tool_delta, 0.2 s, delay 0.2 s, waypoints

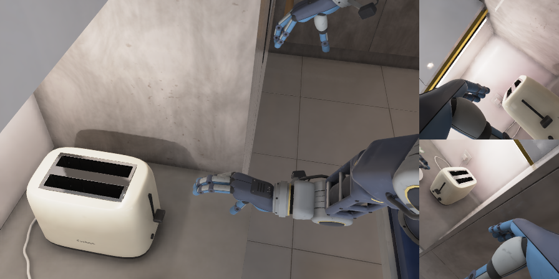R 201 453 728, 0 100 0, -98 0 19, 81, tips 13 -10 103, 18 89 104, 3 89 105, -11 90 102. L 23 633 463, -71 69 14, 68 72 -13, 81, tips 13 11 103, 18 -88 105, 3 -90 105, -10 -90 102. Camera 1765, 1 71 70, 100 -1 0

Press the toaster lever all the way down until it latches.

done
